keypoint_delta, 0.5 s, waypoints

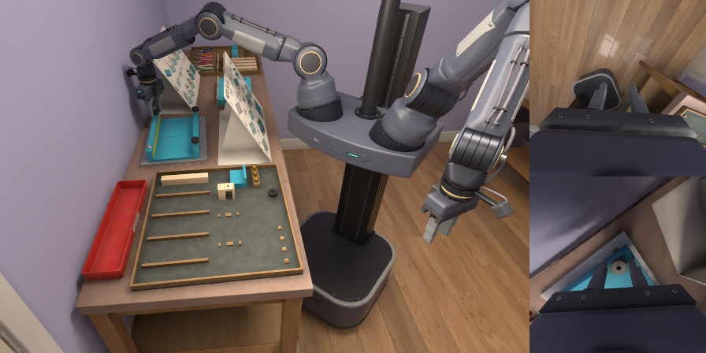R -443 639 1231, 0 100 0, 38 0 92, 39. L 389 572 518, 0 100 0, -90 0 -44, 39. Base. Camera 713, 0 62 78, 100 0 0

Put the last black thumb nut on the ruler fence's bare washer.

R503465495499501500499501501 L500500500500500500500500500 B500500500
